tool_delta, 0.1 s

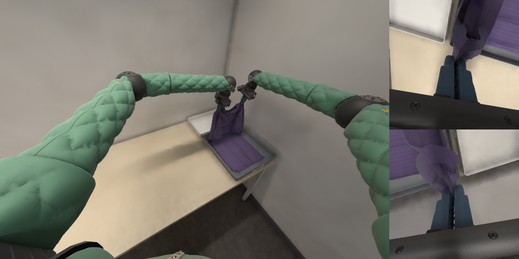R 357 494 870, -12 97 22, -46 -25 85, 4. L 166 493 769, -11 97 23, 45 25 -86, 3. Base. Camera 823, 0 66 75, 100 0 0

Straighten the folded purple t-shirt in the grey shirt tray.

R500500501500500500497 L500500500500500500498 B500500500
